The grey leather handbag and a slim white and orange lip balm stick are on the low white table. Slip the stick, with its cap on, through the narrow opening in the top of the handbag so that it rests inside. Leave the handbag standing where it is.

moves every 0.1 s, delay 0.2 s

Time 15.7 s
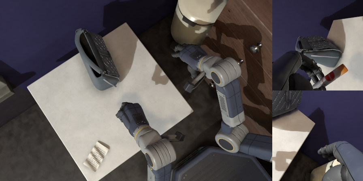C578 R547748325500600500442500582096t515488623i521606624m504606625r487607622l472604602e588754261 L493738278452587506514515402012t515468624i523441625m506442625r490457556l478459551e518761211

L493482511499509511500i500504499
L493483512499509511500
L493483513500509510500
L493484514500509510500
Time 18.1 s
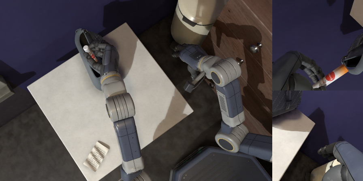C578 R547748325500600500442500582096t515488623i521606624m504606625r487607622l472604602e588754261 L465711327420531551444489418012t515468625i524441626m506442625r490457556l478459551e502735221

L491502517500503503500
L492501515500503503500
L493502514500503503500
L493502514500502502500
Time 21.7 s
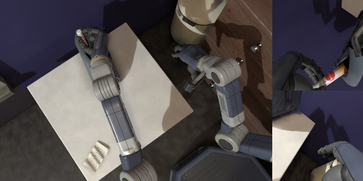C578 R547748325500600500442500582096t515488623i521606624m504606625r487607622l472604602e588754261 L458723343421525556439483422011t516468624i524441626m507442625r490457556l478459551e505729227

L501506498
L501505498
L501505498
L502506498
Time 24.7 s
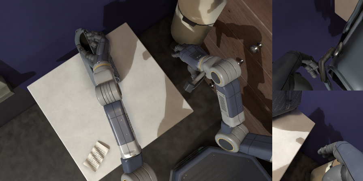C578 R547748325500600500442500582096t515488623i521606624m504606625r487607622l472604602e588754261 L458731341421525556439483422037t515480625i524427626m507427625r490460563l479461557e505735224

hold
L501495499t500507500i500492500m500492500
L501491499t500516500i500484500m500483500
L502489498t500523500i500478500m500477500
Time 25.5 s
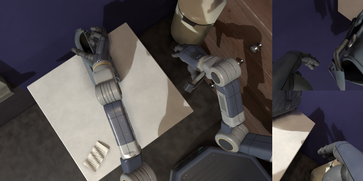C578 R547748325500600500442500582096t515488623i521606624m504606625r487607622l472604602e588754261 L459726341421525556439483422091t515505624i524399625m507399626r490460566l479461560e505734225

L502485493
L503485492m500499500
L504485490
L505486489
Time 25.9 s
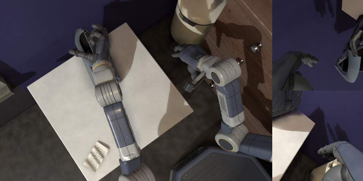C578 R547748325500600500442500582096t515488623i521606624m504606625r487607622l472604602e588754261 L460719338421525556439483422096t515513623i524394624m506394626r490460566l479461560e503732224

L505487488
L504487486
L504487485
L505488483
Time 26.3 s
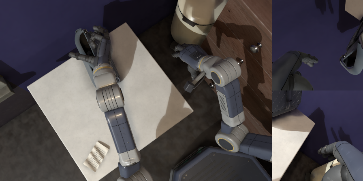C578 R547748325500600500442500582096t515488623i521606624m504606625r487607622l472604602e588754261 L462713333421525556439483422096t515513623i524394624m507393625r490460566l479461560e501733222

L506490481
L507491480
L507491479
L508491478e494505489
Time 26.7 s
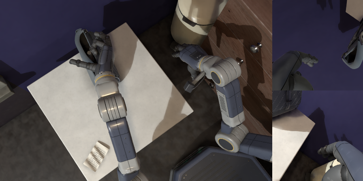C578 R547748325500600500442500582096t515488623i521606624m504606625r487607622l472604602e588754261 L464709325421525556439483422096t515513623i524394624m507393625r490460566l479461560e500736218

L508492477
L509493476
L509493475
L508495475
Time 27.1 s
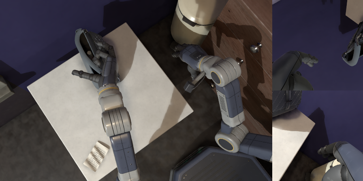C578 R547748325500600500442500582096t515488623i521606624m504606625r487607622l472604602e588755261 L467706316421525556439483422096t515513623i524394624m507393625r490460566l479461560e498738214

L508496475
L508497475
L508497476
L508498476
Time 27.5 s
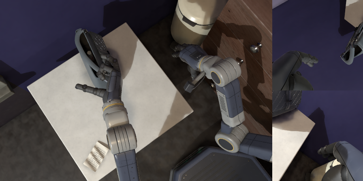C578 R547748325500600500442500582096t515488623i521606624m504606625r487607622l472604602e588754261 L471704303421524556439483422096t515513623i524394624m507393625r490460566l479461560e497743208

L508498478
L507499480
L507498481
L505498484
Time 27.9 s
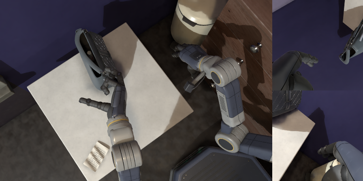C578 R547748325500600500442500582096t515488623i521606624m504606625r487607622l472604602e588754261 L474704293421525556439483422096t515513623i524394624m507393625r490460566l479461560e497746203

L504499487
L503499493
L501499498
hold
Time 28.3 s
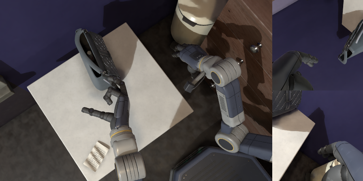C578 R547748325500600500442500582096t515488623i521606624m504606625r487607622l472604602e588754261 L475703288421525556439483422096t515513623i524394624m507393625r490460566l479461560e497748201

hold
hold
hold
hold
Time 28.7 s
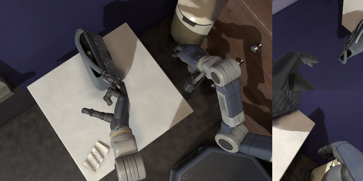C578 R547748325500600500442500582096t515488623i521606624m504606625r487607622l472604602e588754261 L475703288421525556439483422096t515513623i524394624m507393625r490460566l479461560e497747201

hold
hold
L501499499
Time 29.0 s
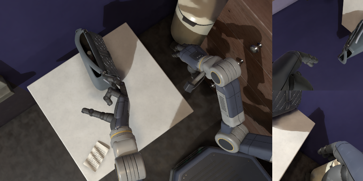C578 R547748325500600500442500582096t515488623i521606624m504606625r487607622l472604602e588754261 L475703288421525556439483422096t515513623i524394624m507393625r490460566l479461560e496747201

done
